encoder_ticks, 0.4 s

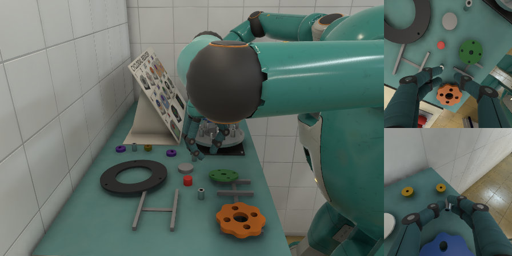R joints 84 76 -97 98 82 -105 -109, 342 -494 44, -49 -58 -65, -82 55 13, 5, tips 0 -14 145, 12 6 145, -12 12 147. L joints 94 53 -71 120 -89 88 -61, 383 93 120, 0 0 -100, -84 -54 0, 21, tips 0 20 146, 12 -18 147, -12 -19 147. Torso joints 461. Base. Camera 325 733 452, 13 -91 -39, -99 -14 0
3008,2917,940,3158,2985,848,805,5,0,-14,145,12,6,145,-12,12,147,3118,2655,1236,3408,1037,3053,1357,21,0,20,146,12,-18,147,-12,-19,147,461,0,0,2048

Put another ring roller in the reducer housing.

2990,3045,986,3303,2934,977,977,0,0,-10,144,12,7,145,-12,7,145,3118,2655,1236,3408,1037,3053,1357,21,0,19,146,12,-18,147,-12,-19,147,461,0,0,2048
